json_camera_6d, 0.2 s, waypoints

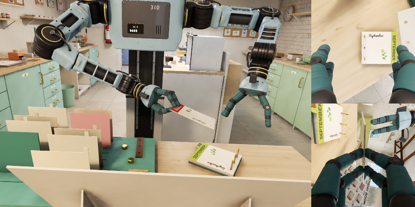R 68 11 757, 84 39 -39, 32 -92 -23, 0, tips 19 -4 129, 19 7 130, -19 7 130, -19 -5 130. L 295 46 691, -27 96 -4, -84 -21 50, 112, tips 18 66 131, 19 -66 131, -19 -66 131, -19 66 131. Base. Camera 441, 4 -94 -33
{"right": {"position": [0.068, 0.011, 0.757], "rotation": [0.446, -0.065, 0.892, 0.321, -0.919, -0.227], "gripper": 0.000, "thumb": [0.019, -0.004, 0.129], "index": [0.019, 0.007, 0.130], "middle": [-0.019, 0.007, 0.130], "ring": [-0.019, -0.005, 0.130]}, "left": {"position": [0.295, 0.046, 0.691], "rotation": [-0.471, -0.164, -0.867, -0.841, -0.213, 0.497], "gripper": 0.112, "thumb": [0.018, 0.066, 0.131], "index": [0.019, -0.066, 0.131], "middle": [-0.019, -0.066, 0.131], "ring": [-0.019, 0.066, 0.131]}, "base": [0.000, 0.000, 0.000]}

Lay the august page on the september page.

{"right": {"position": [0.108, 0.056, 0.781], "rotation": [0.602, -0.153, 0.784, 0.202, -0.920, -0.335], "gripper": 0.000, "thumb": [0.019, 0.014, 0.118], "index": [0.019, -0.024, 0.108], "middle": [-0.019, -0.025, 0.107], "ring": [-0.019, 0.025, 0.109]}, "left": {"position": [0.295, 0.046, 0.691], "rotation": [-0.471, -0.164, -0.867, -0.841, -0.214, 0.497], "gripper": 0.112, "thumb": [0.018, 0.066, 0.132], "index": [0.019, -0.066, 0.131], "middle": [-0.019, -0.066, 0.131], "ring": [-0.019, 0.066, 0.131]}, "base": [0.000, 0.000, 0.000]}
